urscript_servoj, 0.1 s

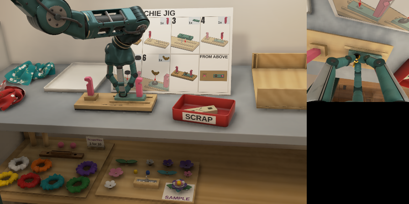R joints 36 29 55 37 -99 69, 462 -197 58, 0 0 -100, -24 -97 0, 10, tips 0 -15 152, 7 4 151, -13 8 153. Torso joints 823. Camera -575 -635 541, 86 28 -43, 28 -96 -6
servoj([0.6270, 0.5002, 0.9573, 0.6436, -1.7244, 1.1969])
rq_move(239)
set_thumb([0.000, -0.015, 0.152])
set_index([0.007, 0.004, 0.151])
set_middle([-0.013, 0.008, 0.153])
set_torso([0.823])

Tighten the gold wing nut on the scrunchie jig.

servoj([0.6296, 0.4725, 1.0081, 0.6600, -1.7026, 1.2649])
rq_move(245)
set_thumb([0.000, 0.004, 0.141])
set_index([-0.012, -0.007, 0.137])
set_middle([0.012, -0.007, 0.136])
